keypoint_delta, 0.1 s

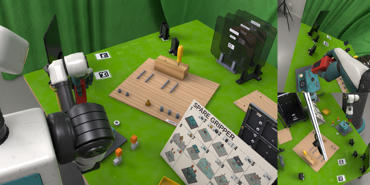R -213 797 928, 1 100 -1, -9 1 100, 36, tips 14 22 124, 21 72 126, 4 74 126, -12 62 121, -28 67 109. Base. Camera 1088, 2 66 75, 100 -3 0

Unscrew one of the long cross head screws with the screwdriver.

R500497500499500515502500485t505539485i499476492m500485495r500500500l500500500 B500500500
